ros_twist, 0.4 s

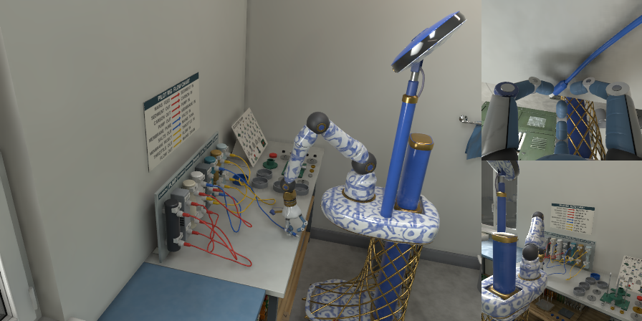R 337 164 17, -20 5 -98, -36 -93 2, 28, tips 0 -22 132, 19 11 133, -19 11 132. Base. Camera 175 1807 1158, 23 -87 -43, -96 -27 2

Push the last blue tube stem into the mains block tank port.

twist: {linear: {x: 0.000, y: -0.002, z: -0.022}, angular: {x: 0.00, y: 0.00, z: 0.00}}
gripper: {position: 0.028}
thumb: {thumb_x: 0.000, thumb_y: 0.000, thumb_z: 0.000}
index: {index_x: 0.000, index_y: 0.000, index_z: 0.000}
middle: {middle_x: 0.000, middle_y: 0.000, middle_z: 0.000}
cmd_vel: {linear: {x: 0.000, y: 0.000}, angular: {z: 0.000}}
